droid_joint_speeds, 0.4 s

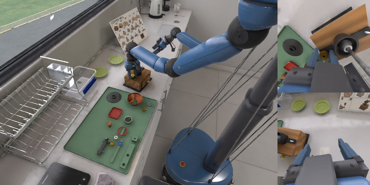R joints 6 8 95 19 -67 -29, 621 -206 1002, 61 24 -75, 36 -93 0, 94. L joints -13 34 57 0 -92 -26, 618 88 957, 0 0 -100, -64 -77 0, 36. Torso joints 822. Base. Camera 91 845 1737, 37 -59 -71, -84 -54 1

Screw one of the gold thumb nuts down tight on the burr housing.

[0.00, 0.00, 0.00, 0.00, 0.00, 0.00, 0.00, 0.00, 0.00, -0.01, 0.00, 0.00, 1.94, 0.61, 0.000, 0.000, 0.000, 0.000]
